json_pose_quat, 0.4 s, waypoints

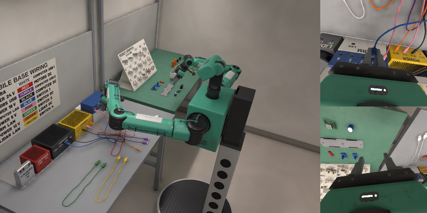R 436 -466 174, 39 13 -91, -32 95 0, 60. L 741 64 115, 32 1 -95, 0 100 1, 14. Base. Camera -150 1436 1178, 29 -80 -53, -92 -39 9
{"right": {"position": [0.436, -0.466, 0.174], "rotation": [0.207, -0.160, 0.965, 0.035], "gripper": 0.060}, "left": {"position": [0.741, 0.064, 0.115], "rotation": [0.164, 0.000, 0.987, 0.003], "gripper": 0.014}, "base": [0.000, 0.000, 0.000]}

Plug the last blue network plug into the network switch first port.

{"left": {"position": [0.753, 0.069, 0.115], "rotation": [0.163, -0.001, 0.987, -0.001], "gripper": 0.000}}
